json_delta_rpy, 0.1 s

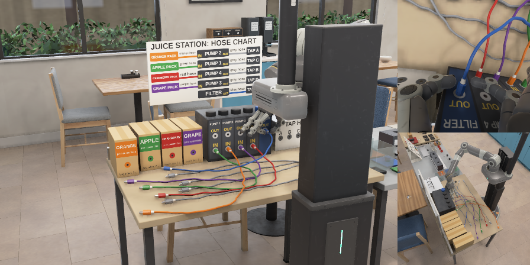R 566 -97 919, 3 11 -99, -19 98 11, 28, tips 0 -27 158, 30 124 157, 0 24 160, -30 124 157. Base. Camera -1181 765 1508, 92 -28 -29, -30 -95 -2

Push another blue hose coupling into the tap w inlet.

{"arm": {"grip": 0.17, "ring": {"ring_x": 0.0, "ring_y": 1.6, "ring_z": -1.6}}}
